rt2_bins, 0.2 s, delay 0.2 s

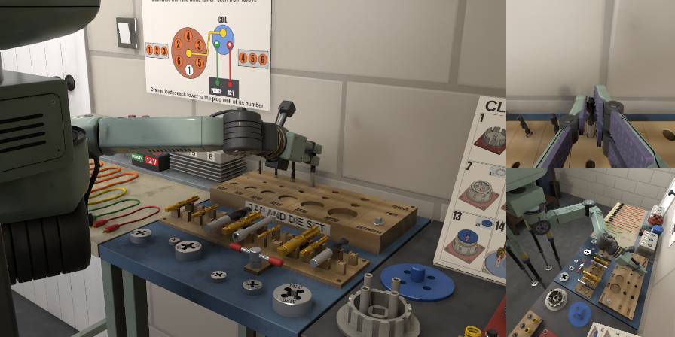R 875 46 113, 94 0 -35, 1 -100 0, 9. Base. Camera -40 -521 416, 75 59 -30, 62 -78 1

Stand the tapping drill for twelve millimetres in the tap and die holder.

0 128 128 121 128 128 128 254 128 128 128
